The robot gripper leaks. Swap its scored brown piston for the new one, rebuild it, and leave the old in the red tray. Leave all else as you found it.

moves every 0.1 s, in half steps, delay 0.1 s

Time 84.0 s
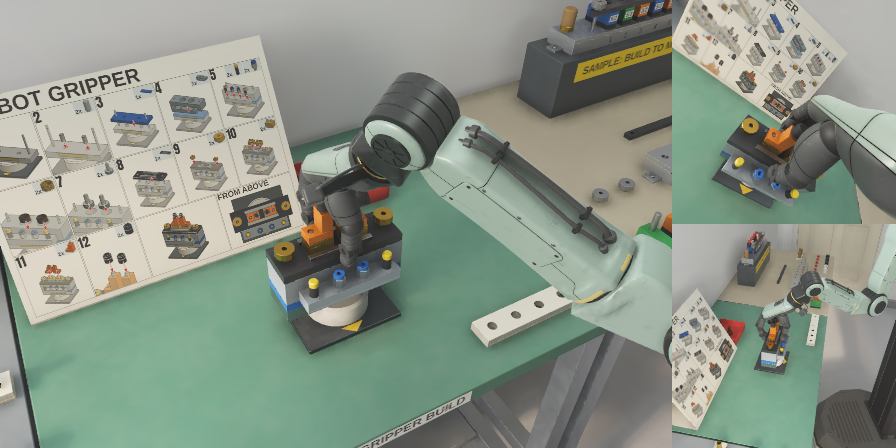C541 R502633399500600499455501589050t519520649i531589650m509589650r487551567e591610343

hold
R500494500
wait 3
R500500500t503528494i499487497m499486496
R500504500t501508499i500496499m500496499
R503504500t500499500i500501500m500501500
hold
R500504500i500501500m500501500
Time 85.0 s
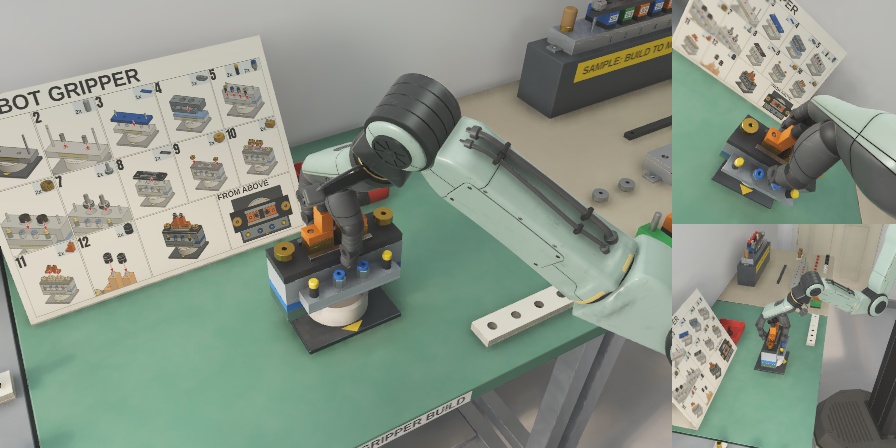C541 R502633399500600500455500589054t519518649i531590650m509591650r487551567e592610343

Rt500499500
Rt500497500i500503500m500503500
Rt500494500i500507500m500507500r500498504
Rt500493500i500510500m500510500r500497507
Rt500494500i500509500m500509500r500497508
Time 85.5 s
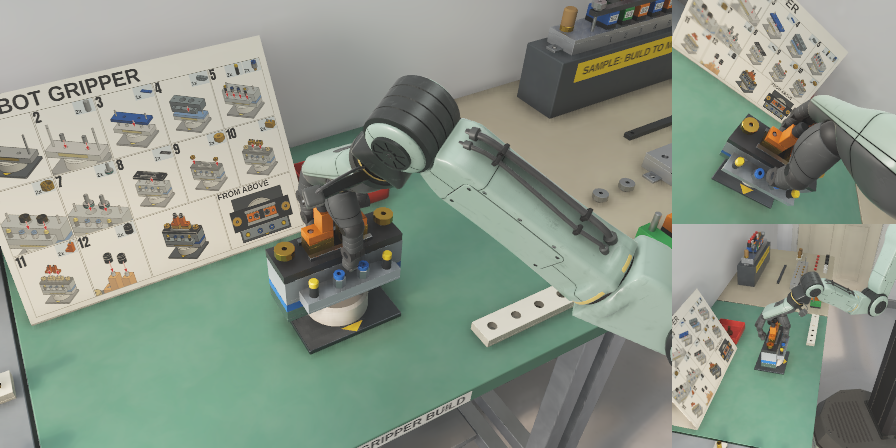C541 R502634399500600500455501589062t519514649i531595650m509596650r487550569e592611343

Rr500499507
Rr500500506
Rt501500500
hold
R500494500
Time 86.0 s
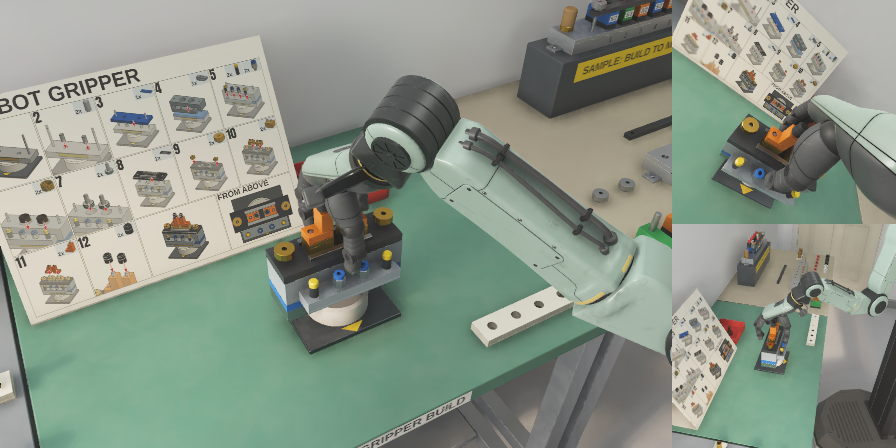C541 R502634399500600500455501589074t520509649i531602650m509603650r487548579e592611343

R500482500
R502470501
R506452502
R515442506
R534448518
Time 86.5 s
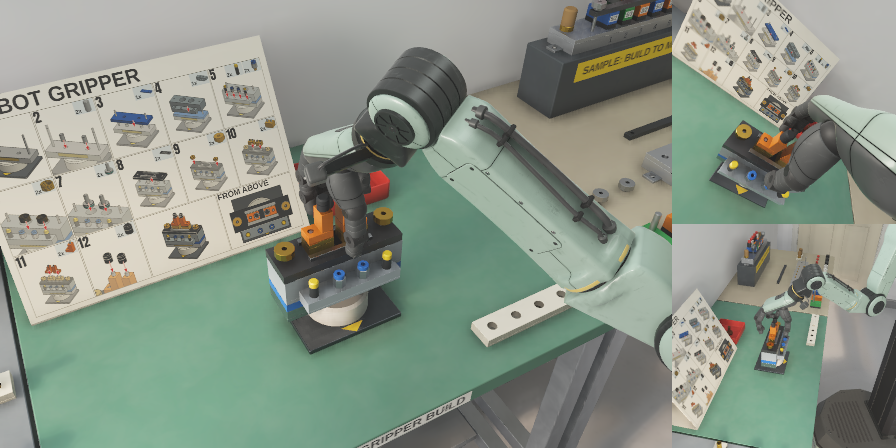C541 R503625400500600500455500589074t520510649i531602650m509603650r487548579e590610344

R553458526500498500500
R568464532
R570468534
R553476526
R531486515501498498500
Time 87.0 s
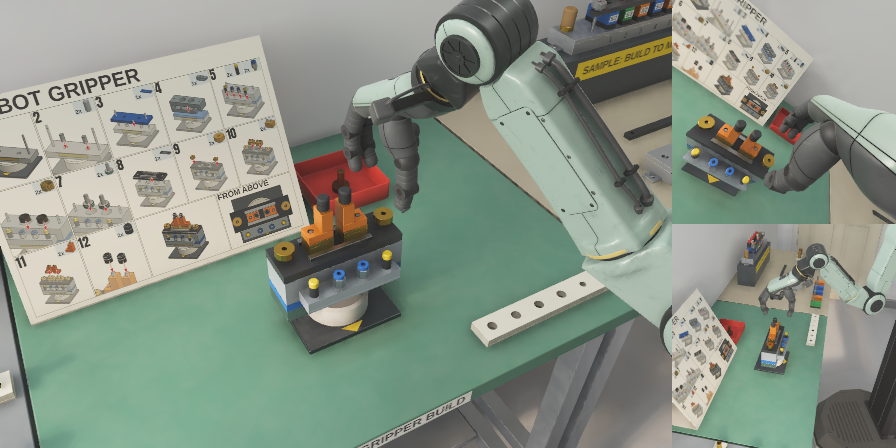C541 R519614407499600500454500589074t520510649i531602650m509603650r487548579e593610346

R512494507
hold
hold
hold
Rt500499500i499502500m499498500
Rt500494500i497508501m498484495
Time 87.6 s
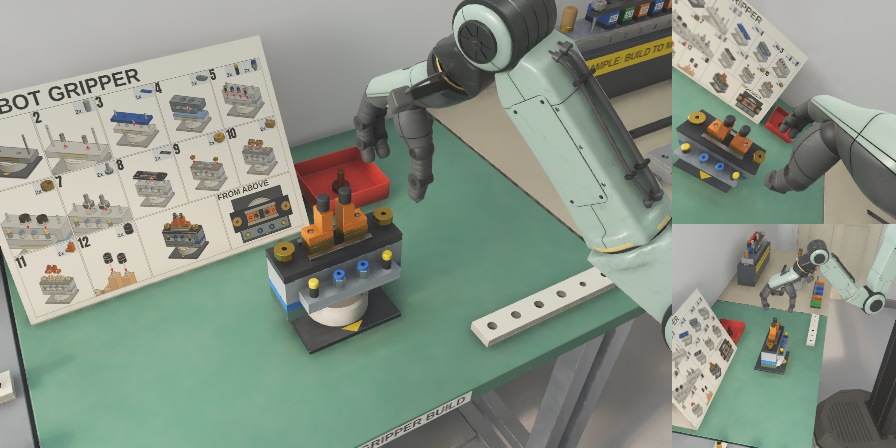C541 R521613409500600500453500588074t520510649i531602650m509603650r487548579e594611346

Rt500486501i493515501m498464476
Rt500481499i491519499m499457455
Rt500483498i492514497m501468453
Rm501485469
hold
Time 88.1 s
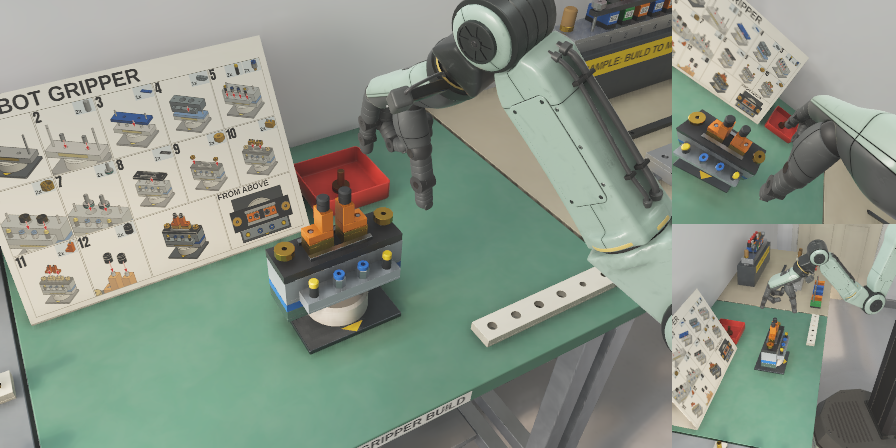C541 R521613409500600500453500588079t520491649i522622649m507557608r487548579e594611346

Rt500499500i499501500m500498492
Rm500500494
Rt500501500i500495501
R502506501t500504501i500489502
R502512501t500507501i500489501
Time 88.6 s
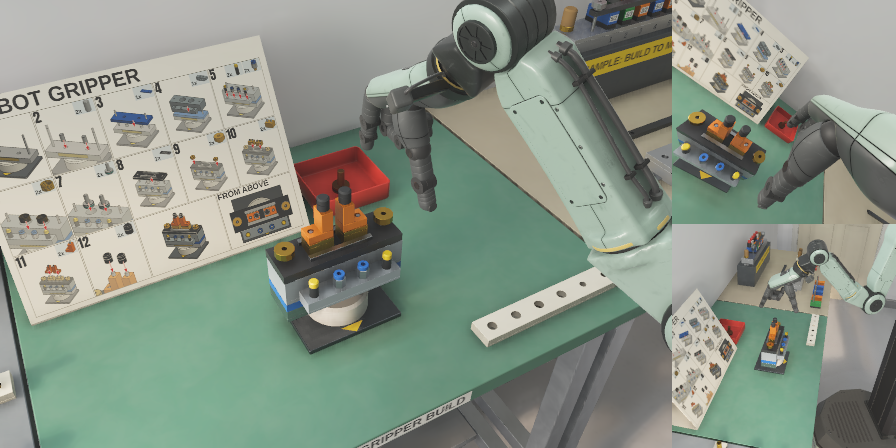C541 R521613409500600500453500588082t520487648i520624649m507552590r487548579e594610346

R502518501t500510501i500490500
R503522502t500511500i500490500
R504526501t500511500i500490500
R504526501t500511500i500489500
R503522502t500511500i500489500
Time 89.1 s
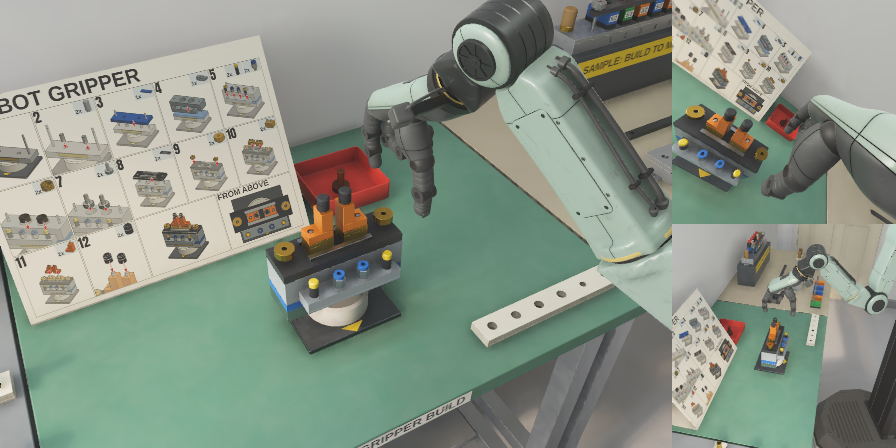C541 R522619409500600500453500588057t520503649i520604650m507553590r487548579e598611344

R502518501t500511500i500489500
R502512501t500511500i500489500
Rt500511500i500489500
R500500500t500510500i500489500
Rt500510500i501489500
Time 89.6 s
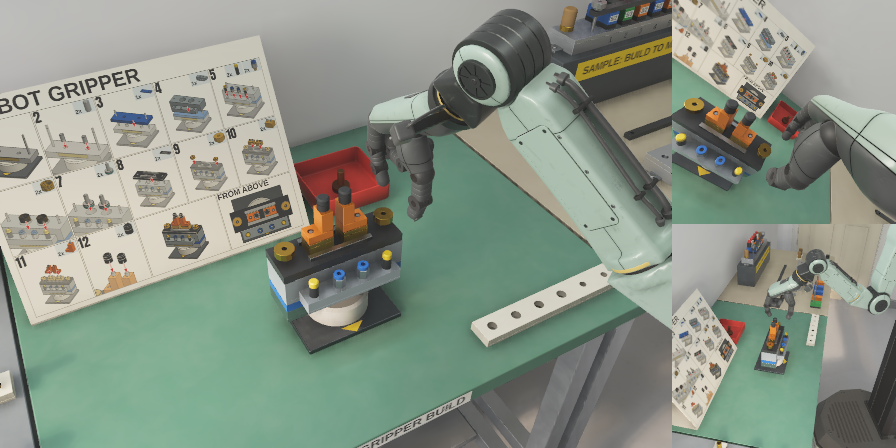C541 R522622410500600500453500588034t520517649i520589650m508552590r487548579e599612343

Rt500510500i500495500
Rt500510500i500495500
Rt500500499
Rt501511497i502484496m500500497r500500498
Rt500501500i500499500m500500499r500500501
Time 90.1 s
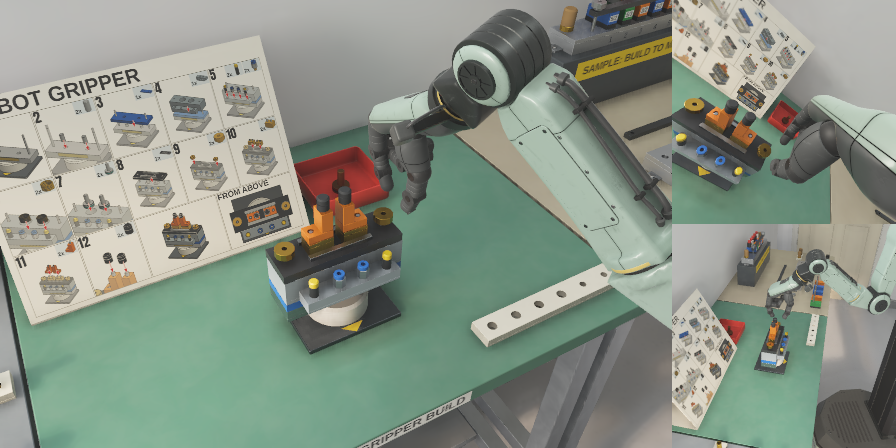C541 R522622410500600500453500588016t520531649i520579650m508552590r487548579e599612343

Rt500502501r500500501
Rt499499502m500500502
R500508500t501511497i502489497m500500499r500500499
R500520500t500501500i500501500m500500499r500500499
R501528498t500499500m500500501r500500501
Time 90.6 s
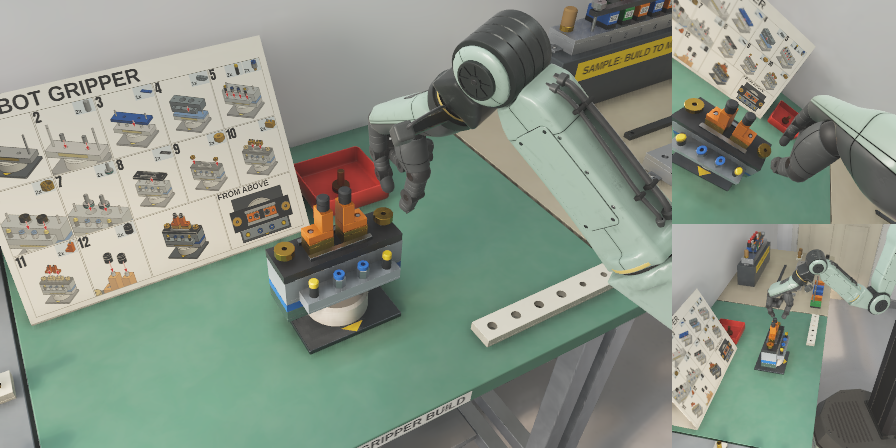C541 R522623410500600500453500588010t520535648i521575650m508552589r487548580e599612343

R501528498m500500501r500500501
R494518508m500500501
R485508521
R480502510
R477500488
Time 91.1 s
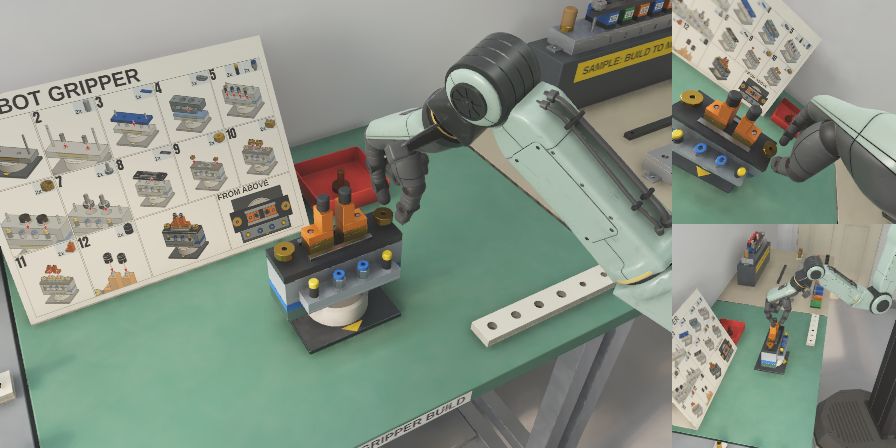C541 R520629412500600500453500588012t519534648i521577650m508553590r487548580e599612343

R470498480
R460498483t506502500
R475500477t509506500
R499500464t510511499
R521500475t506509499
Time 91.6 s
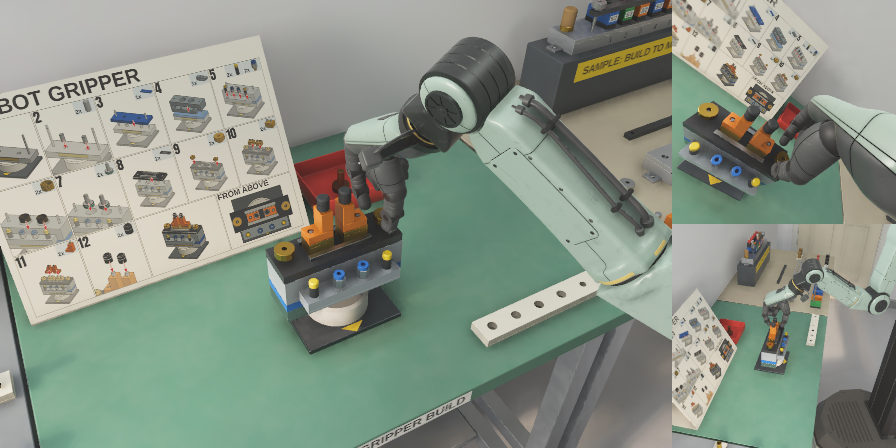C541 R515629406500600500453500588014t520532649i521577650m508553590r487548580e599612342

R532498501t500502500
R537498510t498499500
R542500506t497498500
R521502518t498498500i500494499
R491502543i500493499
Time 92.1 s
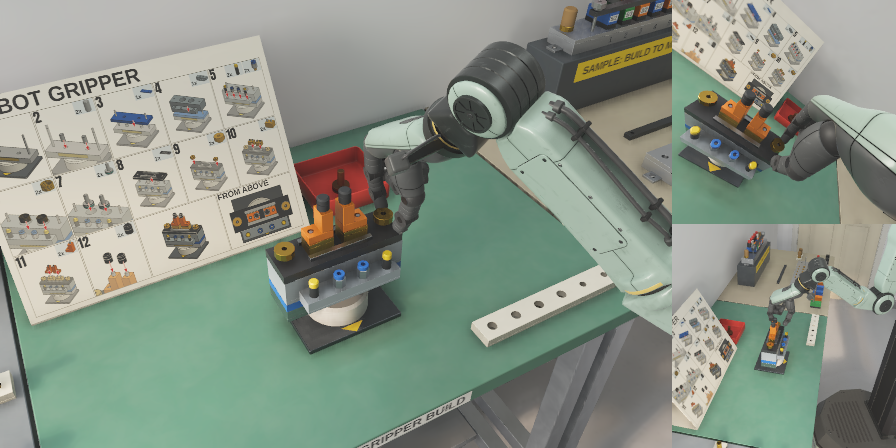C541 R522628406500600500453500588013t521536648i520583651m508553590r487548580e604612339

R474500533i500497499
R471502499i499500500
R469500482i500501500
R462500484t506503500
R475500477t509506500
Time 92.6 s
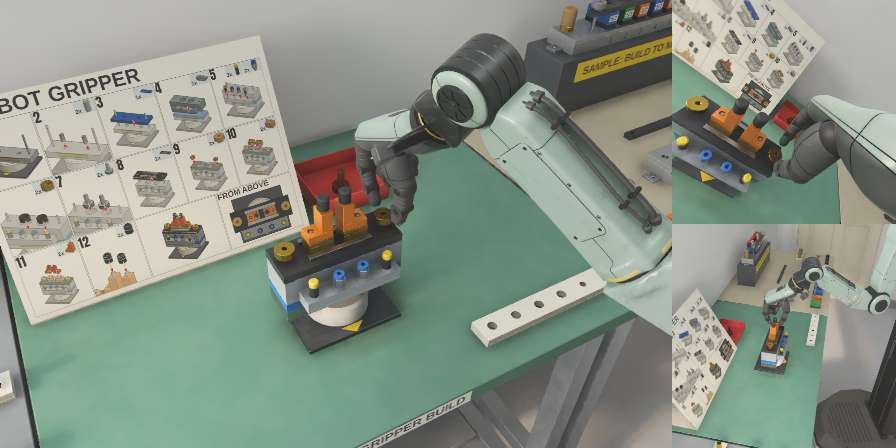C541 R517629409500600500453500588018t512528649i521577650m508553590r487548580e597611343

R499500464t510511499
R521500475t506509499
R532498501t500502500
R537500510t498499500
R542500506t497498500
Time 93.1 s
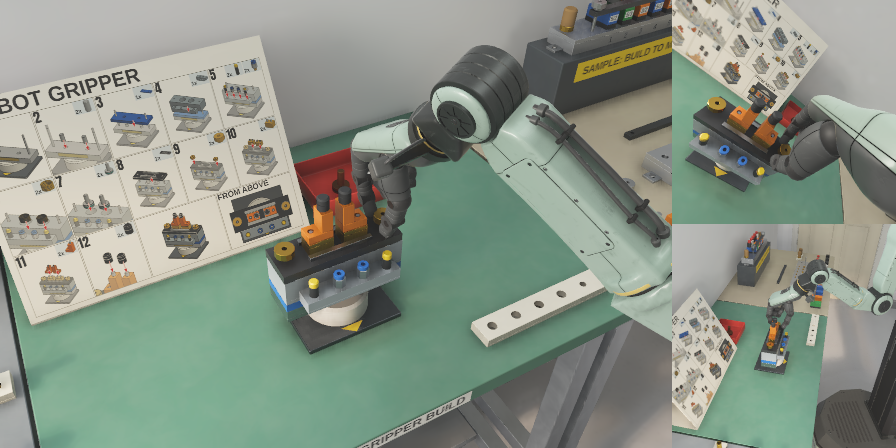C541 R519628405500600501453499588011t522537648i521582651m508553590r487548580e602612340

R521502518t498498500
R489502542i500494499
R472500532i500498500
R471502499
R470500483i500501500
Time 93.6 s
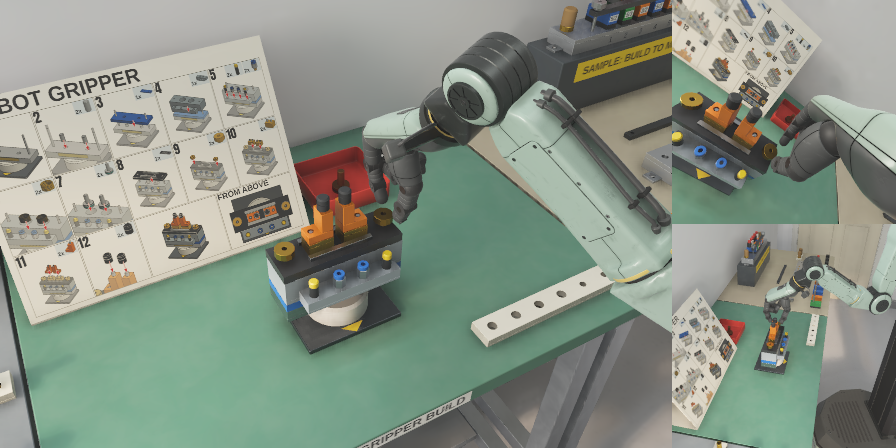C541 R520629411500600500453500588013t518533649i521577650m508552590r487548580e600612342

R462500484t506503500
R475500477t509506500
R499500464t511511499
R521500475t506510499
R532500501t500502499
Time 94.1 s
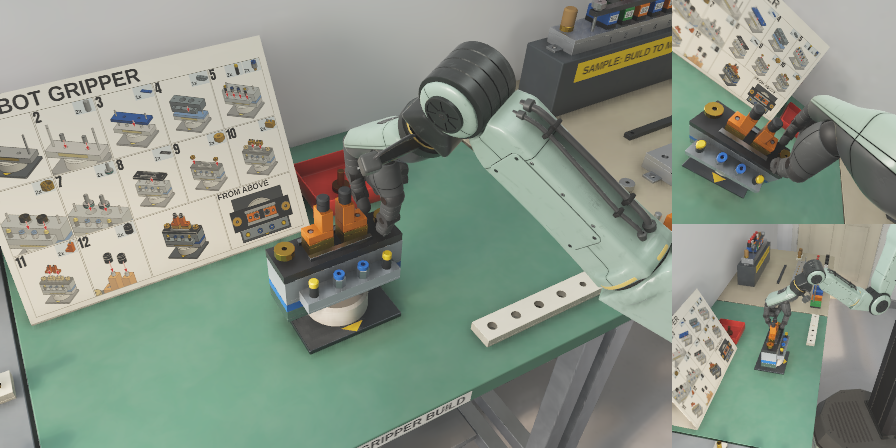C541 R516629404500600500453500588011t522535649i521578650m508553590r487548580e600612341

R537500510t497499500
R541500505i499497500
R521502518t498498500i499494499
R491502543t499499500i500493499
R474500533i500498499
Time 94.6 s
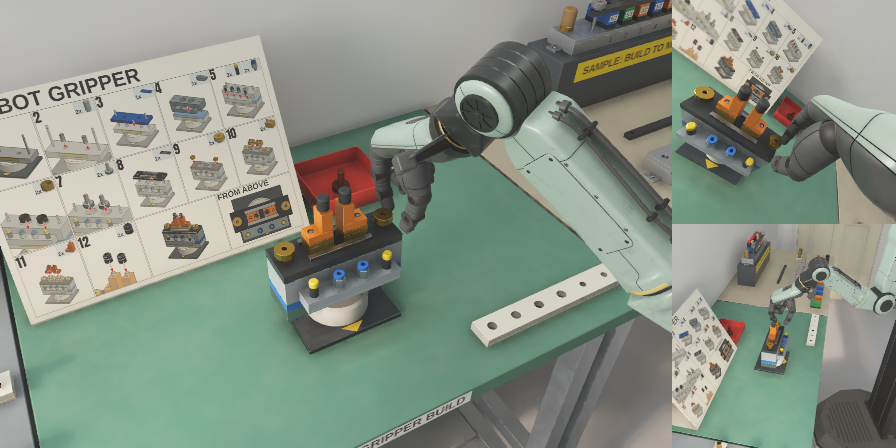C541 R522629409500600500453500588011t520535648i520578650m508552590r487548580e601612341

R471502499
R469500482i500501500
R462500484t506502501
R475500477t510505500
R497500463t511510499
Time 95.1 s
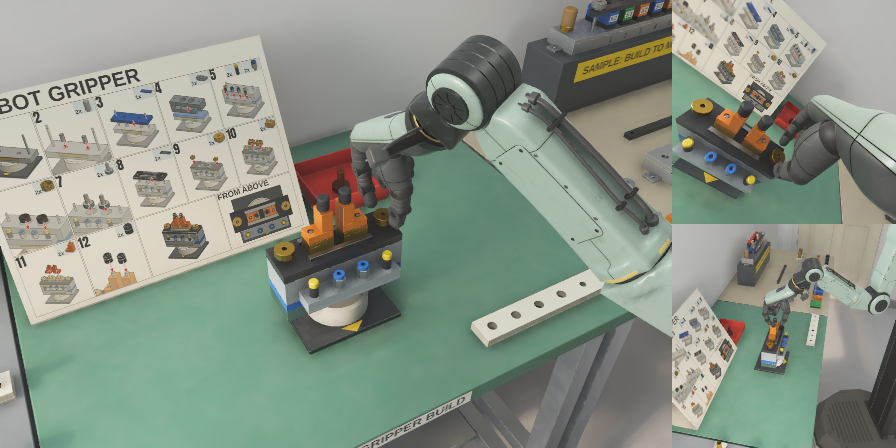C541 R516629409500600500453500588019t512526649i521577650m508553590r487548580e597611343

R519500474t507510499
R532500501t500502500
R539500511t498499500
R544500505t497498500
R528500509t498498500i500495499
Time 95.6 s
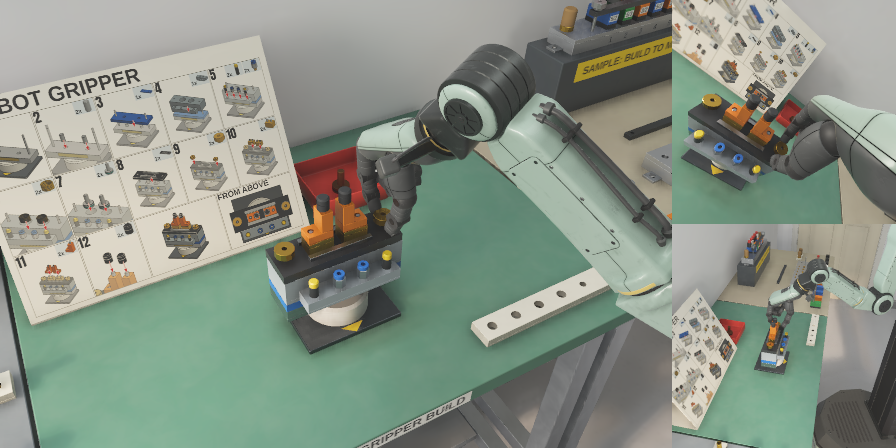C541 R521629406500600501453499588013t521536649i520582651m508553590r487548580e604612339

R505502524i500494499
R492500524
Ri500499500
Ri500501500
hold
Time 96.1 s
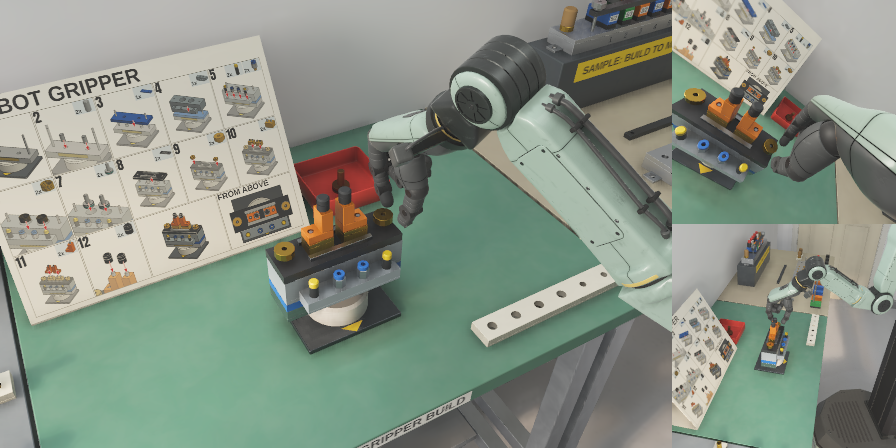C541 R522629410500600500453500588011t520534649i521577650m508552590r487548580e602612341

hold
R500500500
R496502505
R489502515
R483502517
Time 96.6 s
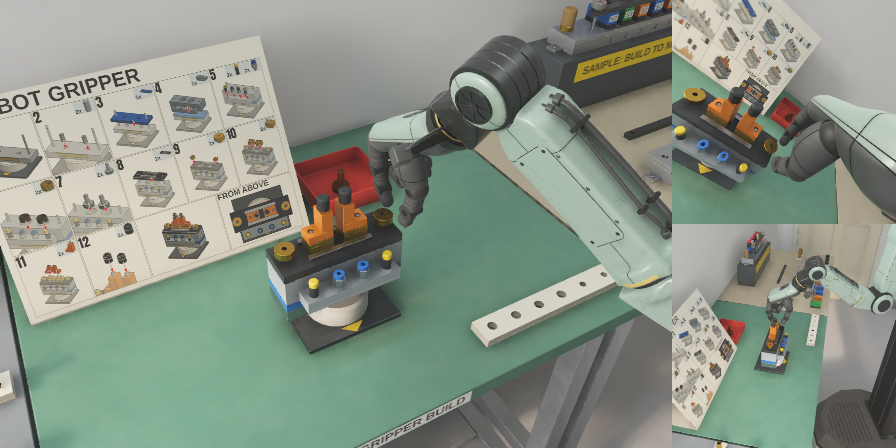C541 R522629410500600500453500588012t520534649i521578650m508553590r487548580e602612341

R477500501
R473500483t500501500
R464500481
R464500481t508504500
R485500469t511509499
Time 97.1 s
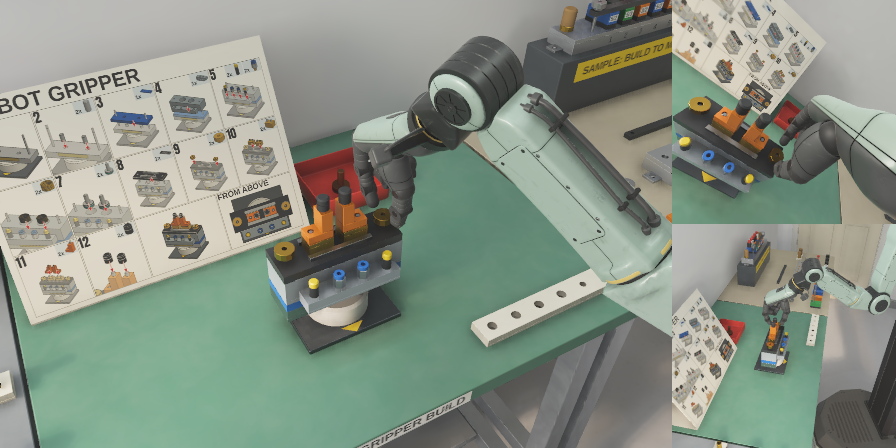C541 R517629409501600500453500588018t512528649i521578650m508553590r487548580e598611343

R512500467t509511499
R528500488t503505499
R533498509t499500500
R540500510t497498500
R536502509i500495499
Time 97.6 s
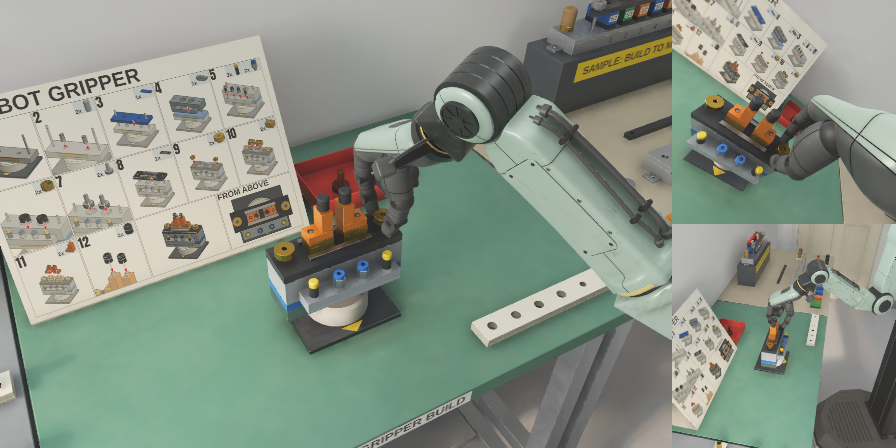C541 R519629405500600501453499588011t522537648i521582650m508553590r487548580e601612340

R508502530
R479500542i500495499
R470500518i500499500
R468502489i500501500
R463500483
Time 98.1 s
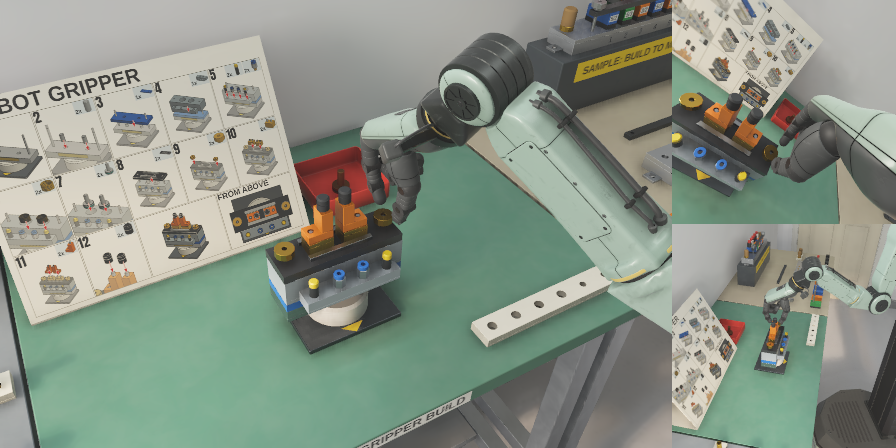C541 R519629411500600500453500588013t516532649i521577649m508552590r487548580e599612342

R466500482t508505500
R487500471t510509500
R512500467t508511499
R527500487t503506499
R534498508t499500500
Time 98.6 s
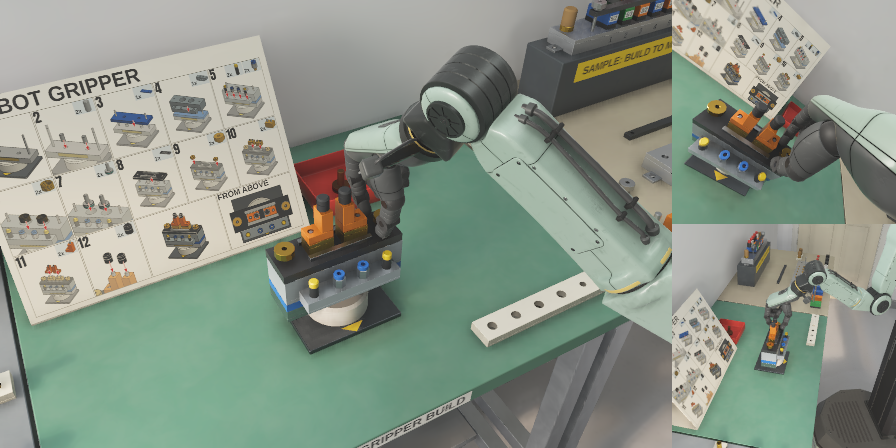C541 R516629404500600501453500588010t522536649i521578650m508553590r487548580e601612340

R540500510
R533502509t497498500i499495500
R506502529
R479500542t499499500i500495500
R470500518i500499500
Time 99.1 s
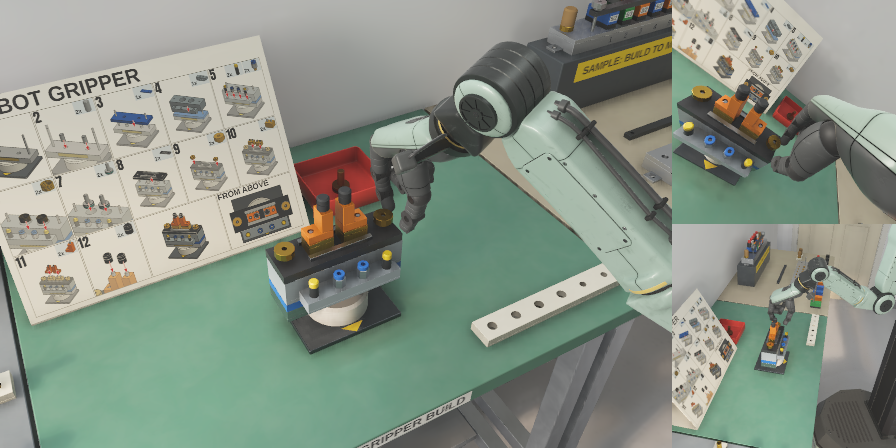C541 R522629409500600500453500588011t520535648i520578650m508552590r487548580e603612340

R470502490
R466500482t504502500i500501500
R467500481t508505500
R485500469t511509500
R509500467t509511499
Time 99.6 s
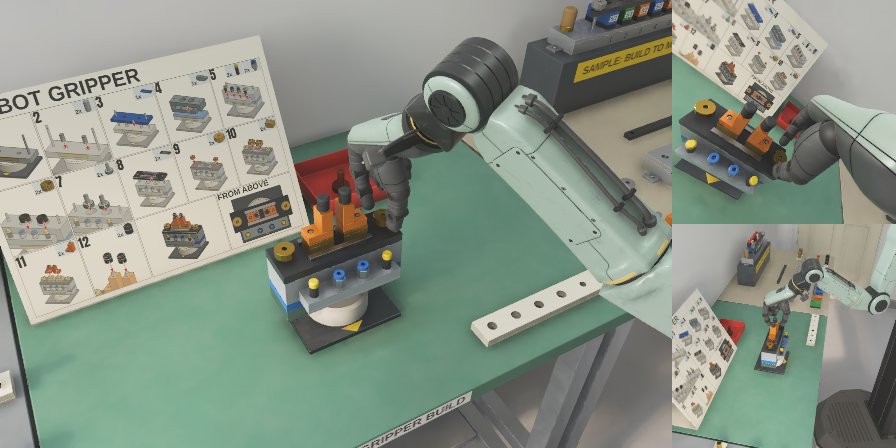C541 R515629408500600500453500588019t515527649i521577650m508553590r487548580e597611343

R527500487t504505499
R536498509t499500500
R540500510t497498500
R534502508t497498500i500496499
R508502530i500494498
